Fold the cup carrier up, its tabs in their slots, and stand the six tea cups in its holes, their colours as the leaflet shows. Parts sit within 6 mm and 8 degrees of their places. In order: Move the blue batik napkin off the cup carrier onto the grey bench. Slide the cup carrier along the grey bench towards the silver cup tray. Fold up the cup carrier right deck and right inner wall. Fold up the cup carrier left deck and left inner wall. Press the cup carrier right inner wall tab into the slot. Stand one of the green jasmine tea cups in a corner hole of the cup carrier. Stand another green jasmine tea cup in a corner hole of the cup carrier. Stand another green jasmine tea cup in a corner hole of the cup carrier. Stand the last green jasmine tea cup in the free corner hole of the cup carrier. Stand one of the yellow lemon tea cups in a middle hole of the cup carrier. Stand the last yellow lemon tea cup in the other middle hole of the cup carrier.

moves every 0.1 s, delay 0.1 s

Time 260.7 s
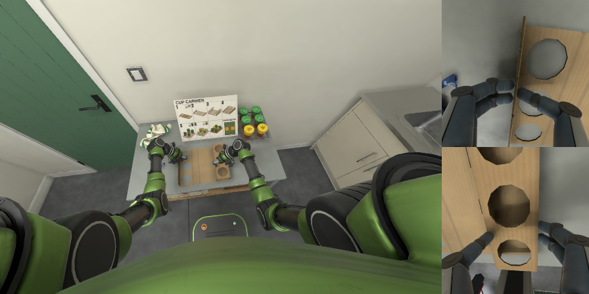C560 R503719346488599499598512515071t500455644i512543645m488543645e549652267 L428728356500600500599500516002t500509629i512490631m488490631e434647274 E494560

Lt500499499i500501499m500501499
Lt500497497i500502498m500502498
Lt500495496i500504497m500504497
L500499500500500501500t500493495i500505497m500505497
L502493500500500505500t500494496
Ri500485499 L504487500499500509500m500505497
L506483500498500512500
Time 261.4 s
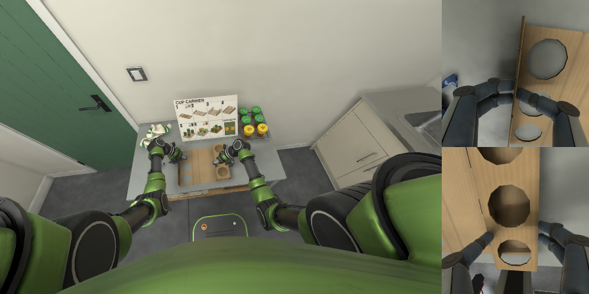C560 R503719346488599499598512515071t500456644i512543645m488543645e549652267 L429726356497600500599503516000t500507629i512492630m488492630e435648273 E494560

L507482500498500513500
Rm500487499 L508480501497500515500
L510479501497500516500
L512479502497500517500
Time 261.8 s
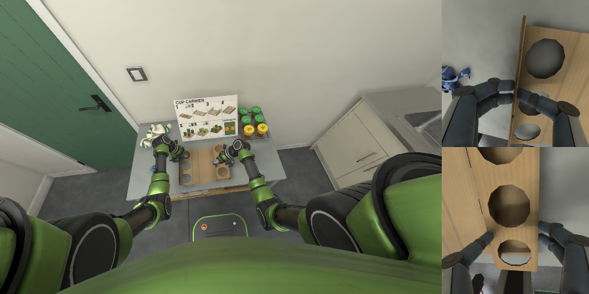C560 R503719346488599499598512515071t500456644i512543645m488543645e549652267 L430721356483599497597517515000t500507629i512492630m488492630e438648272 E494560

L513479502498500517500
Ri500485498 L514480502498500517500
Rt500518499 L514481502498500516500
L510487501498500511500
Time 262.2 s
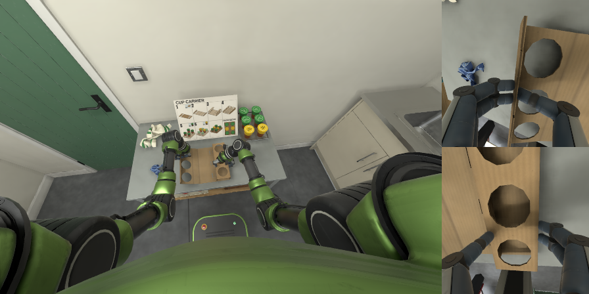C560 R503719346488599499598512515071t500456644i512543645m488543645e549652267 L434713357461592494591539514000t500507629i512492630m488492630e443648272 E494560

hold
L501498500
hold
hold
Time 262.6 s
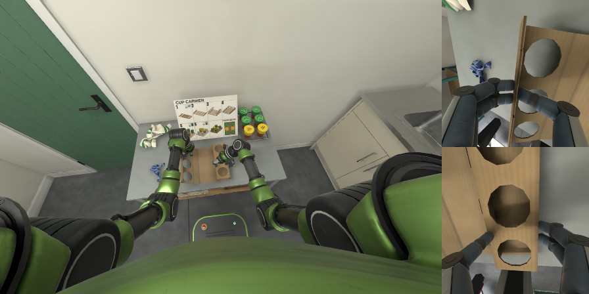C560 R503719346488599499598512515071t500456644i512543645m488543645e549652267 L436710357455589493588546514000t500507629i512492630m488492630e444648273 E494560

L495505499501500494500t500496498i500503498m500504498
L491511499502500488500t500499500i500501500m500501500
L488515498503500483500t500501500i500499500m500499500
L488517498503499482500t500502500i500498500m500498500
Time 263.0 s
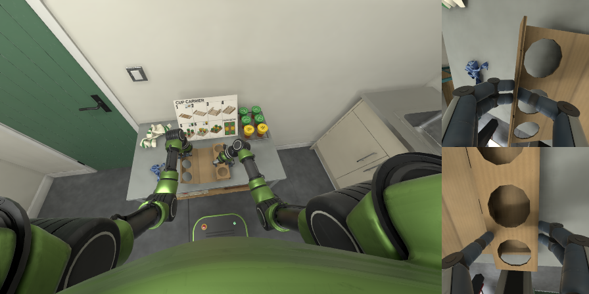C560 R503719346488599499598512515071t500456644i512543645m488543645e549652267 L434713357462592494591538514000t500508629i512491630m488491631e443648272 E494560

L490516499503500481500t500504500i500497500m500497500
L492514499503500481500t500505500i500495500m500495500
L494512499503500480500t500513500i500487500m500487500
L495512499503500480500t500520500i500482500m500482500
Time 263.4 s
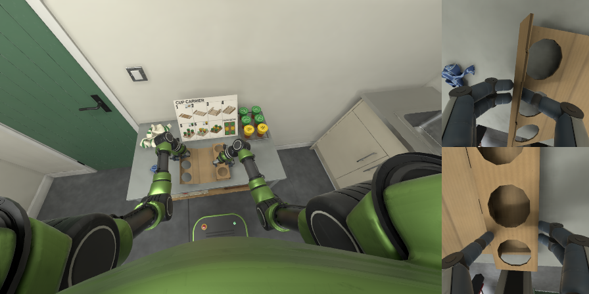C560 R503719346488599499598512515071t500456644i512543645m488543645e549652267 L432718357484599497597516515008t500513629i512487630m488487631e439648271 E494560

L497513499503500480500t500518500i500483500m500483500
L498515500503500480500
L500518500503500480500t500505500
L501519500503500481500
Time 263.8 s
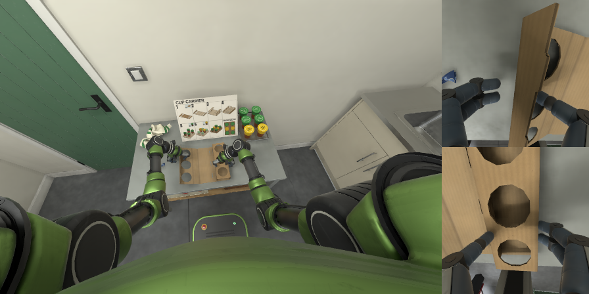C560 R503719346488599499598512515071t500456644i512543645m488543645e549652267 L432724357511599501598489515046t500532629i512469630m488469631e433647274 E494560

L501514500503500487500t500502500i500499500
Rt500519498
Lt500501501
hold
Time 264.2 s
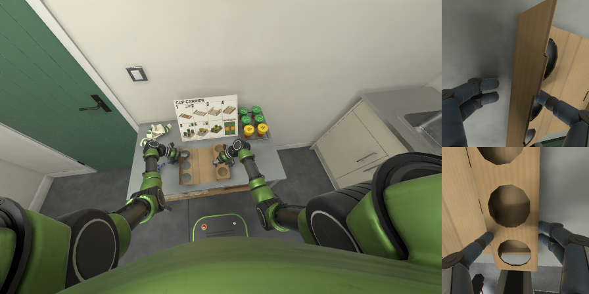C560 R503719346488599499598512515071t500456644i512543645m488543645e549652267 L432727357522597504596477515048t500534629i512468630m488468631e430646277 E494560

Ri500484498m500486499
hold
L504502500
L512503501
L519503502499500503500
L523502503499500507500
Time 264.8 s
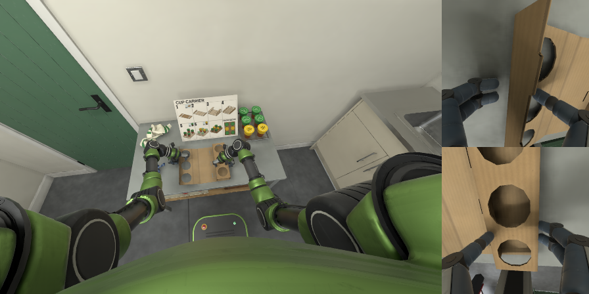C560 R503719346488599499598512515071t500456644i512543645m488543645e549652267 L434727357522597504596477515048t500534630i512468630m488468631e431646277 E494560

Rt500519499 L522501504498500513500t500499500
L519500503497500519500
L515500502497500523500
L512500501496500525500
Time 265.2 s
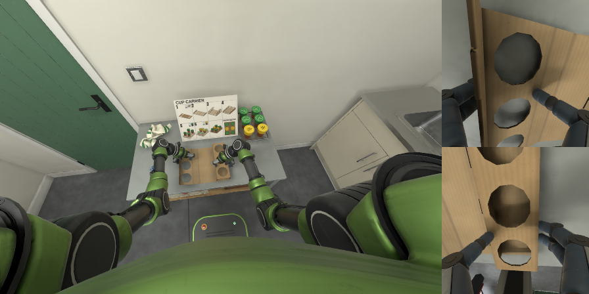C560 R503719346488599499598512515071t500456644i512543645m488543645e549652267 L441728358506600500599494515047t500533630i512468630m488468631e437647275 E494560

L511501501496500526500t500501500
L512502501496500526500
L512502501496500527500t500502501i500504500
Ri500483498 L513502501496500527500t500504502m500506500
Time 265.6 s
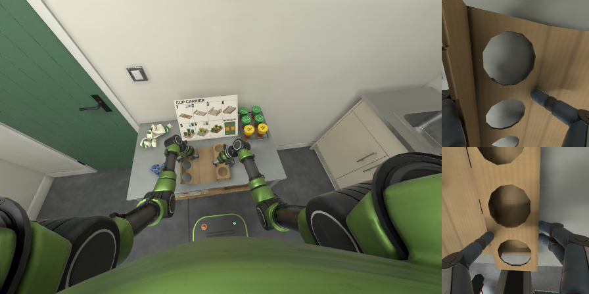C560 R503719347488599499598512515070t500456644i512544645m488544645e549652268 L443727359476597496596524515050t500530628i512463631m488462631e443647276 E494560

Rt500518499m500485499 L514501501496500528500i500508499m500508499
Rm500484498 L516500501495500527500t500506503i500509499m500510499
L517498501495500527500t500504502i500511499m500512499
Ri500482498 L518497501496500527500t500501500i500511498m500512498
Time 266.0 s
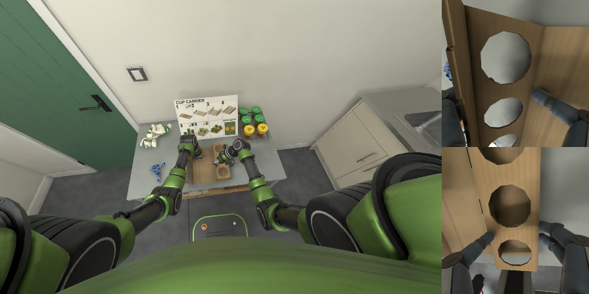C560 R503719346488599499598512515071t500456644i512544645m488544645e550652268 L446726360451587492586550513054t500533630i512462631m488462631e448646279 E494560

L515499501497500523500i500512498m500512498
Rt500518499 L510500500m500510498
hold
L501501499499500502500i500503500
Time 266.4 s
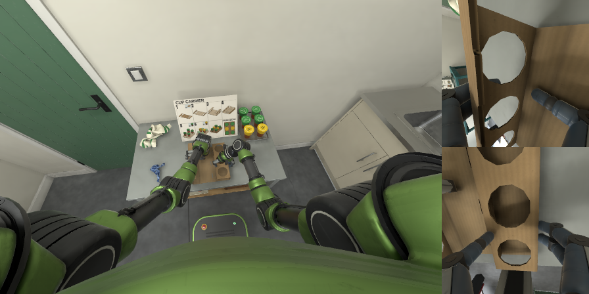C560 R502719346488599499598512515070t500456644i512543645m488543645e549652267 L449725360429570489569571511043t500532629i512472630m488472630e455641287 E494560

Li500501500m500502500
Lm500501500
L501501499499500499500t500505504i500497503m500498503
L508498500501500491500t500515515i500487516m500488516
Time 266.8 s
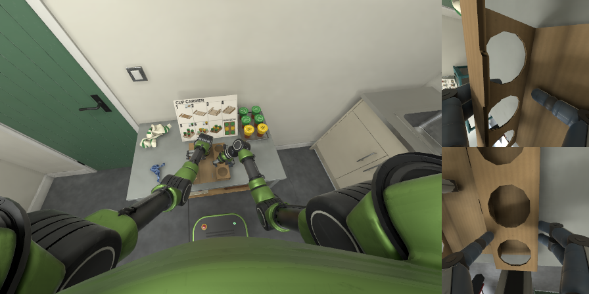C560 R503719346488599499598512515070t500456644i512543645m488543645e549652267 L450725360429569489569572511043t500532629i512473630m488472630e456641287 E494560

L515495501502500482500t500525518i500481518m500482518
L520493502503500476500t500532514i500473513m500474513
L522494502503500473500i500479505m500478505
R500509498t500519498 L520495501503501473500t500534500i500480500m500481501
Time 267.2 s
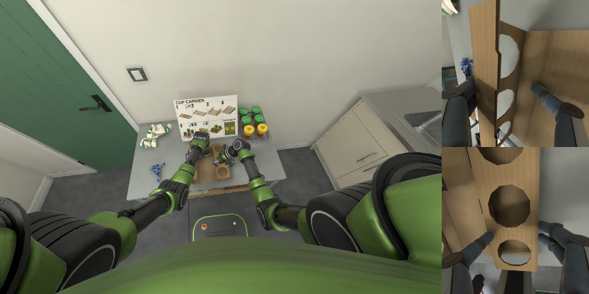C560 R503719347488599499598512515070t500456644i512543645m488543645e549652268 L455722362444583492582556513073t500538648i512447648m488448648e453643284 E494560

L516496501503501473500t500530496i500489499m500488499
L512493501504500473500t500505498i500501500m500501500
L509489500504500472500t500477499i500517502m500518502
L508487500504500472500t500462498i500528502m500529502
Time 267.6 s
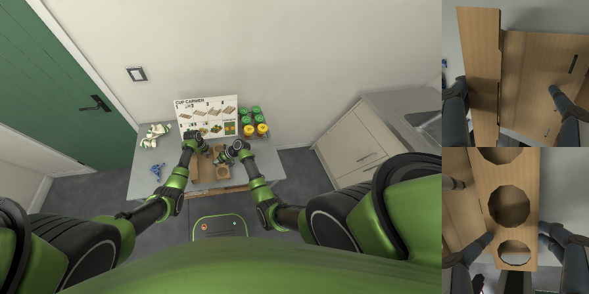C560 R503719346488599499598512515070t500455644i512543645m488543645e549652268 L462719362473596496595527515112t500562647i512433647m488433647e449646278 E494560

L509487500504500472500t500467496i500526501m500527501
L513487502504500472500t500516499i500497498m500497498
L516489503504500472500t500527500i500489497m500488497
L518496503504500473500i500486497m500485497
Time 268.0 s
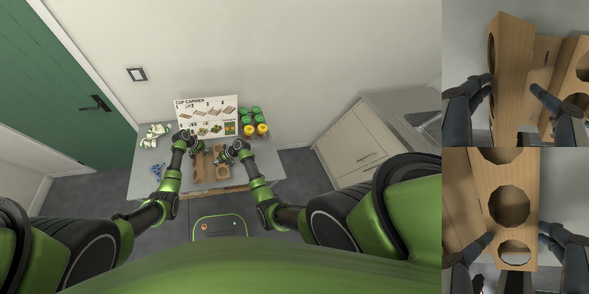C560 R503719346488599499598512515070t500456644i512543645m488543645e549652268 L467714362509600501598491515087t500549647i512445647m488445648e444648274 E494560

L516503502503500476500i500492497m500492497
L508511501502500483500i500498499
L501516500
Rm500485499 L497514500501500496500i500502501m500501501
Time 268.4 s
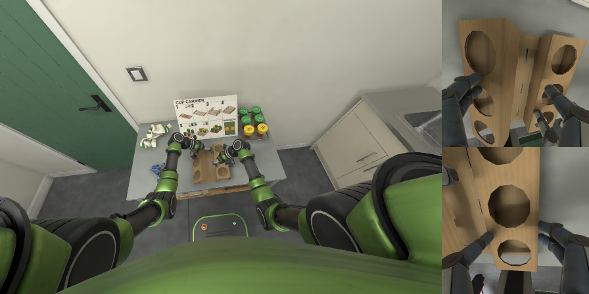C560 R503719346488599499598512515070t500456644i512543645m488543645e549652268 L471715363528596504595471515104t500559645i512437644m488437645e442648274 E494560

Rt500520499 Li500503501m500503501
Li500504502m500503502
L498502499i500504502m500503502
Ri500483497 L494494498m500504502
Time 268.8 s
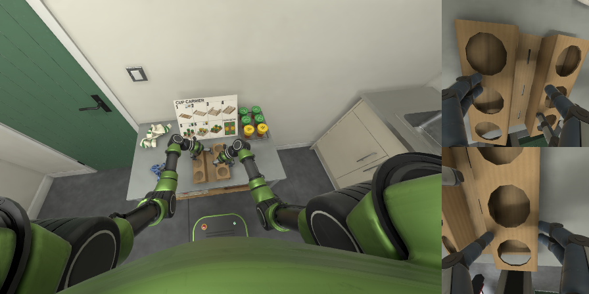C560 R503719346488599499598512515070t500455644i512543645m488543645e549652268 L470717363529596504594471515103t500559645i512439645m488439645e441647275 E494560

L487485497i500504501m500504501
Rt500520498 L480476497500500497500
L474470496i500503501m500503501
Ri500483498 L470467495501500496500i500503501
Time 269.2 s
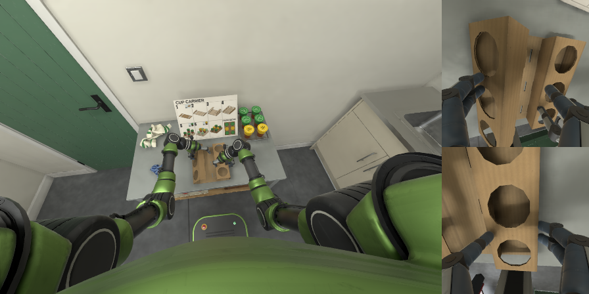C560 R503719346488599499598512515070t500455644i512543645m488543645e549652267 L466712362531595505594469515100t500559645i512441647m488441647e440648273 E494560

L467467495501500496500i500501500m500501500
Rt500521498 L467471495500500495500m500500499
L471477496500500496500i500499499m500499499
L480486497500501497500
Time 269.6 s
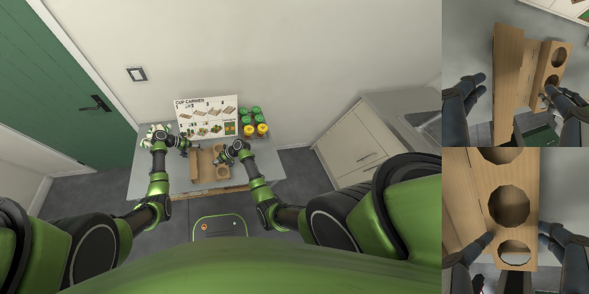C560 R503719346488599499598512515070t500455644i512543645m488543645e549652268 L454700361536593506592464514099t500559645i512443647m488443647e437649271 E494560

Li500499500m500499500
hold
hold
Rm500486498
hold
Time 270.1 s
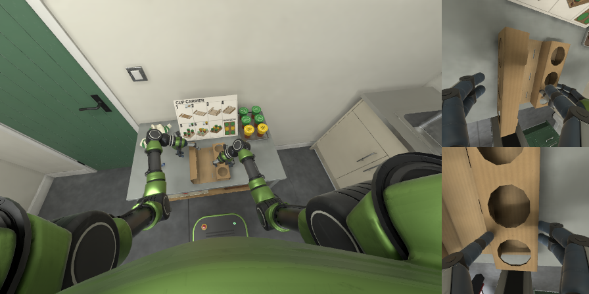C560 R503719346488599499598512515070t500456644i512543645m488543645e549652267 L452698360537593505592463514100t500559645i512442647m488442646e436648271 E494560

L491500498500499499500t500491500i500508500m500509500
L475502496500499498500t500488500i500512500m500513500
L458506494500500497500t500488500i500512500m500512500
Rt500522498 L448512493t500497500i500502500m500503500
L448520492500500498500t500487499i500510500m500510500
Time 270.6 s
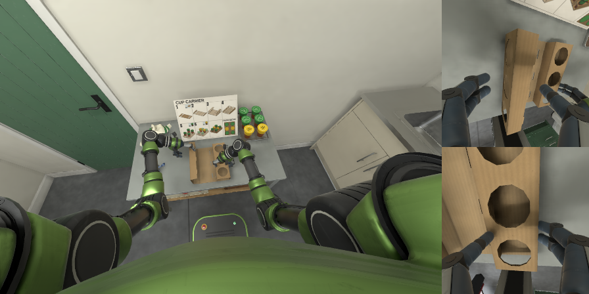C560 R503719346488599499598512515070t500455644i512543645m488543645e549652267 L445699359539592506591461514079t500548645i512452647m488453646e433648272 E494560

L456529493t500498500i500502500m500502500
L473533496t500486499i500511500m500511500
L496532499500500500500t500503499i500500499m500499499
Ri500483499 L516525502501500499500
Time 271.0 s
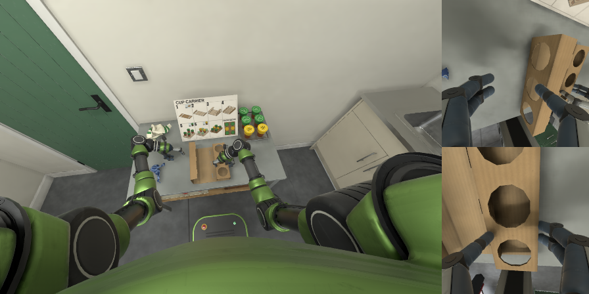C560 R503719346488599499598512515070t500456644i512543645m488543645e549652267 L430708357541591506590459514065t500541645i512458647m488458647e427646275 E494560

L531515504
L538507505501500498500i500498499
L540502506500500497500
L539502506501500496500
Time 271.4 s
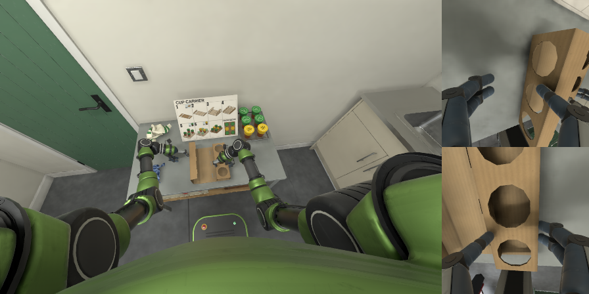C560 R503719346488599499598512515070t500456644i512543645m488543645e549652267 L438714358542590506589457514069t500543644i512457646m488457646e429646276 E494560

L537503505501500495500
L534506505501500495500
L530509504501500495500t500502500
Ri500483498 L523510503
